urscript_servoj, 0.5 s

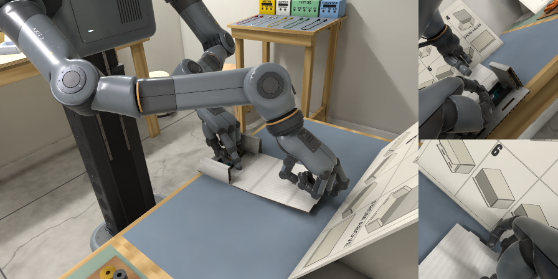R joints 50 11 -44 61 21 -67 44, 701 -21 16, -10 -1 -99, 99 6 -10, 27, tips 17 17 108, 27 77 109, 6 44 75, -13 40 67. L joints 19 31 -66 112 -18 -69 72, 484 -9 -4, 23 -5 -97, -96 16 -24, 0, tips 35 -77 95, 30 -110 120, 6 -40 64, -13 -37 60. Torso joints 690. Base. Camera 884 -459 418, -60 61 -52, 74 66 -8
servoj([0.8745, 0.1892, -0.7627, 1.0587, 0.3671, -1.1768, 0.7655]) # right
rq_move(184) # right
set_thumb([0.017, 0.017, 0.108]) # right
set_index([0.027, 0.077, 0.109]) # right
set_middle([0.006, 0.044, 0.075]) # right
set_ring([-0.013, 0.040, 0.067]) # right
servoj([0.3384, 0.5342, -1.1475, 1.9481, -0.3069, -1.2001, 1.2563]) # left
rq_move(255) # left
set_thumb([0.035, -0.077, 0.095]) # left
set_index([0.030, -0.110, 0.120]) # left
set_middle([0.006, -0.040, 0.064]) # left
set_ring([-0.013, -0.037, 0.060]) # left
set_torso([0.690])
set_base([0.000, 0.000, 0.0000])

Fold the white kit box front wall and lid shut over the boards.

servoj([0.8667, 0.2274, -0.7207, 1.2081, 0.3730, -1.3055, 0.7599]) # right
rq_move(189) # right
set_index([0.027, 0.072, 0.108]) # right
set_middle([0.006, 0.044, 0.074]) # right
servoj([0.3442, 0.5296, -1.1471, 1.9383, -0.2746, -1.2110, 1.2417]) # left
set_index([0.029, -0.098, 0.124]) # left
set_middle([0.006, -0.040, 0.065]) # left
set_base([0.000, 0.000, -0.0002])
